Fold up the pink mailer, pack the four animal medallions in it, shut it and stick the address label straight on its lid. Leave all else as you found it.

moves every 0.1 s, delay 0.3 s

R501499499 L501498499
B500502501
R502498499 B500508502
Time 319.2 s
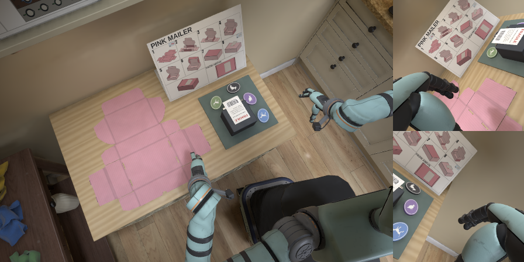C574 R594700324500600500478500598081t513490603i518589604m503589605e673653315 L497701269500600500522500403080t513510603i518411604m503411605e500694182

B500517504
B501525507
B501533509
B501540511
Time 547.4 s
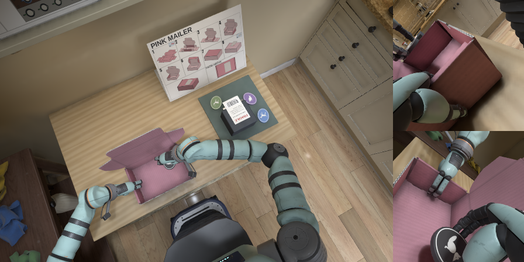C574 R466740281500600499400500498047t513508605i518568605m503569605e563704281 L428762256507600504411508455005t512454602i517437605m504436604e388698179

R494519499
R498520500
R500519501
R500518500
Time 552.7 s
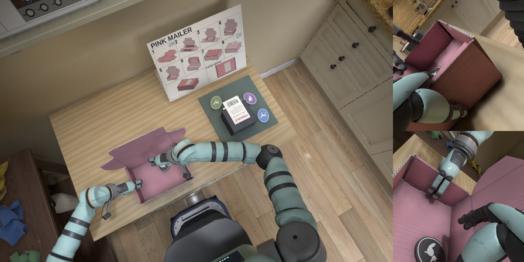C574 R463742280500600500400500499081t513490603i518588605m503589605e559705280 L428762257505600503411506455005t512455603i517437605m504436604e388697180

R537494510499510500500 L501502499500500501500
R535495511499510499500 L501502499
R530497513500511499500e527497494 L501503499
R526497515500513500500
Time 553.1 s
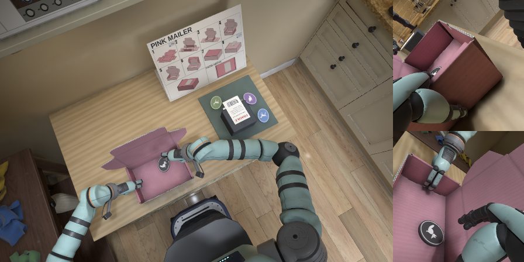C574 R477736284499600500401499512081t513490603i518588605m503589605e573702281 L428762257503600502411504454005t512455603i517437605m504436604e388697180

R521497515500514500500
R518498516500514499500
R516499516500515499500
R516499515500515500500
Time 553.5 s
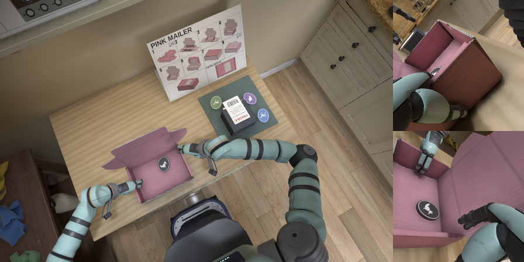C574 R491735289499600500404499529081t513490603i518588605m503589605e586700278 L428762257503600502411504454005t512455603i517437605m504436604e388697181

R516499514500515500500
R516498515500516500500
R516499515501516500500
R516500515501515499500
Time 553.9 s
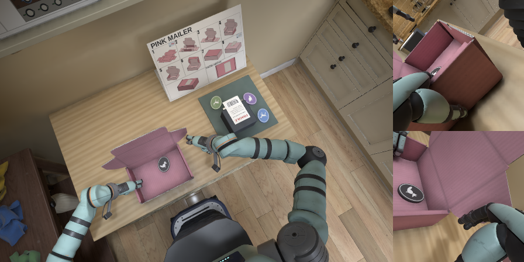C574 R498735296499600500413499549081t513490603i518588605m503589605e592699277 L428762257503600502411504454005t512455603i517437605m504436604e388697181

R513500517500515499500
R508501519500516500500
R506501520500516500500
R505501521500515500500
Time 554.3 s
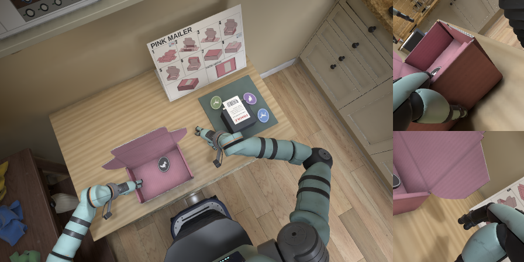C574 R505735303499600500427500569081t513490603i518588605m503589605e596698275 L428762257503600502411504454005t512455603i517437605m504436604e388697181

R504501521501515500500
R503502521501515500500
R503502520501515499500
R503502519501515499500
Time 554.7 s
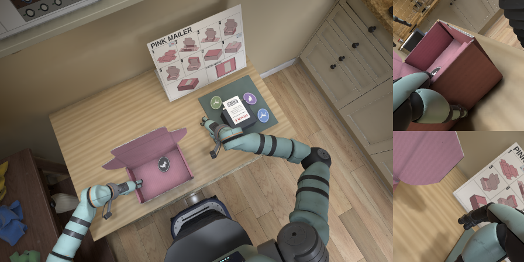C574 R508736312499600499446500584081t513490603i518588605m503589605e594698276 L428762257503600502411504454005t512455603i517437605m504436604e388697181

R503502518500514500500
R503501519500514500500
R503501519501514500500
R504503518501514500500
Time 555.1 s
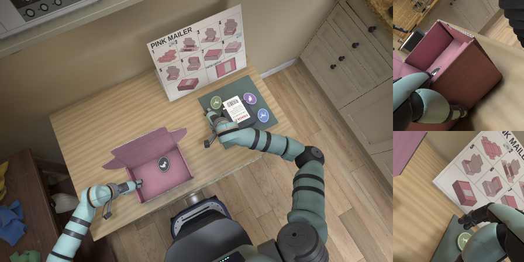C574 R510737321500600500466500594081t513490603i518588605m503589605e589700277 L428762257503600502411504454005t512455603i517437605m504436604e388697181

R504506519501513500500
R504507522500513500500
R506508523500513500500
R507509523501512500500
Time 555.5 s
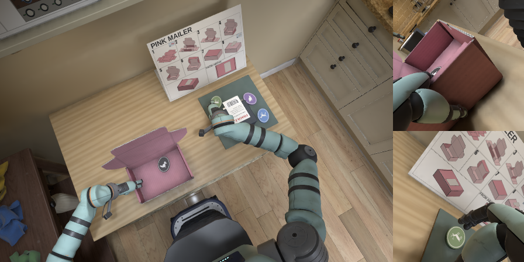C574 R511738330500600500487500599081t513490603i518588605m503589605e584701279 L428762257503600502411504454005t512455603i517437605m504436604e388697181

R507508523501511500500
R506508522501511500500
R506509520501510500500
R506511517501509500500
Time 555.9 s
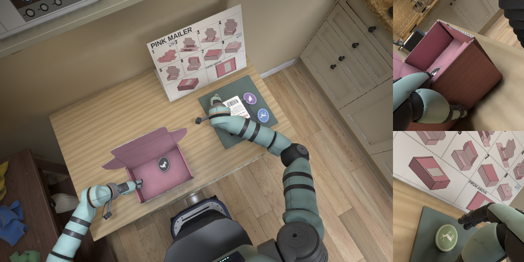C574 R514743340500600500507500600081t513490603i518588605m503589605e578702280 L428762257503600502411504454005t512455603i517437605m504436604e388697181

R506513513501507500500
R505515510500504500500
R505516508500502500500
R504515505501501500500
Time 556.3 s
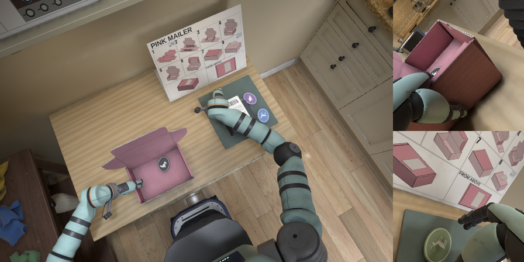C574 R516747349500600500522500598081t513490603i518588605m503589605e572702281 L428762257503600502411504454005t512455603i517437605m504436604e388697181

R502509502501501500500
hold
R500499500
hold
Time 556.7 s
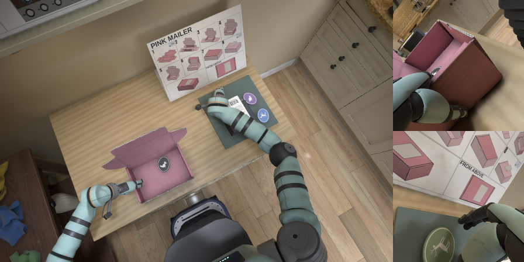C574 R518755353500600500526500596081t513490603i518588605m503589605e569703281 L428762257503600502411504454005t512455603i517437605m504436604e388697181

hold
R500501500
R500504501
R499505501
R498504501
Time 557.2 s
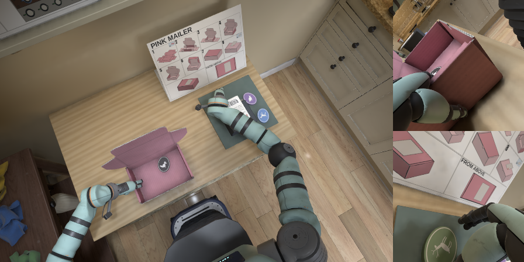C574 R518756353500600501527499596081t513490603i518588605m503589605e569704281 L428762257503600502411504454005t512455603i517437605m504436604e388697181

R499504501
R500504501
R500504500
R499504500
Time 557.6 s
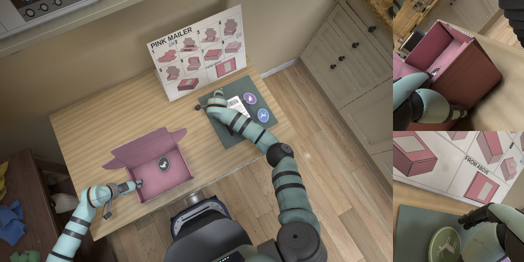C574 R518758354500600500527500596081t513490603i518588605m503589605e567704281 L428762257503600502411504454005t512455603i517437605m504436604e388697181

R499504500
R500503500
Li501504499m499501500
hold
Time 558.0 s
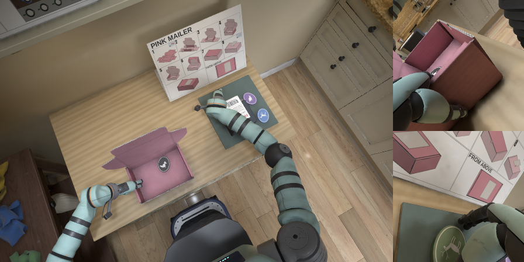C574 R517761354500600501527500596081t513490603i518588605m503589605e566705280 L428762257503600502411504454005t512455603i517437605m504436604e388697181

hold
Rt500504501i500495501m500495500
hold
Rt500506501i500495500m500495500
Rt500506500i500496500m500495500
Ri500496500m500495500
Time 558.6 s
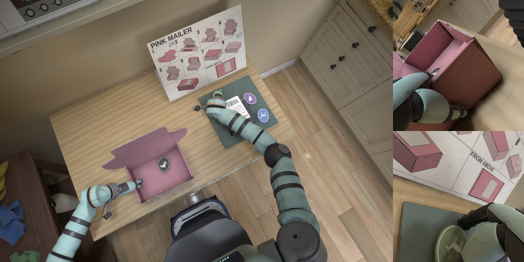C574 R517761354500600501527499596081t513492604i518585605m503587605e565705280 L428762257503600502411504454005t512455603i518437605m503436604e388697181

R500499499t500504500i500495500m500495500
Rt500505500m500495500
Rt500505500i500501500m500495500
Rt499500500m500495500
Rt500501500i500499500m500499500
Rt500507500i500494500m500497500
Rt500515500i500490500m500496500
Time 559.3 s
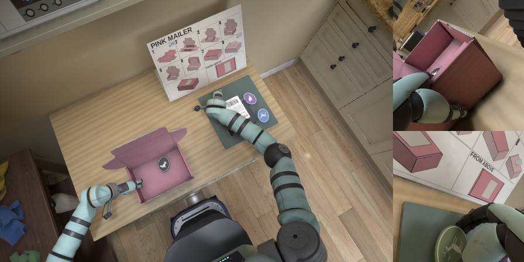C574 R517761354500600501527499596066t513501604i518580605m503579605e565705280 L428762257503600502411504454005t512455603i518437605m503436604e388697181

Rt501519500i500488501m500494500
R500496500m500493500
R500490500t501518500i499487501m500492500
R500483500i499487500
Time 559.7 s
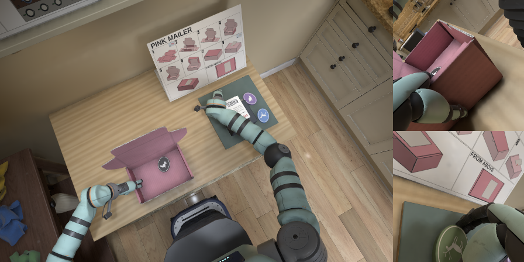C574 R517761354500600501527499596064t513502604i518578605m503579605e565705280 L428762257503600502411504454005t512455603i518437605m503436604e388697181

R500480499t501518499
R500479497500499500500
R500478495500497500500e508493503
R499478491500496500500e510493503
